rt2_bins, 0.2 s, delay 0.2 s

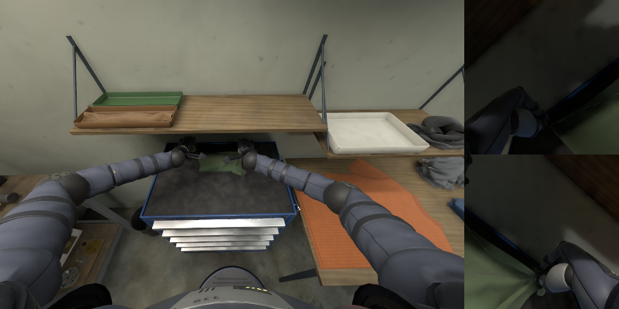R 693 -44 1037, 43 5 -90, 89 9 44, 0, tips 15 38 125, 22 50 126, 3 48 126, -12 47 121, -27 49 109. L 699 199 1045, 44 -3 -90, -90 4 -44, 0, tips 11 -41 124, 19 -47 125, 4 -50 126, -13 -47 121, -28 -49 109. Base. Head 0 49. Camera 129 0 1645, 66 0 -75, 0 -100 0

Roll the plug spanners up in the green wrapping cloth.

0 133 128 117 127 138 128 255 128 128 128 128 128 128 128 128 128 128 128 128 128 128 128 133 127 116 128 139 129 255 128 128 128 128 128 128 128 128 128 128 128 128 128 128 128 128 128 128 128 128
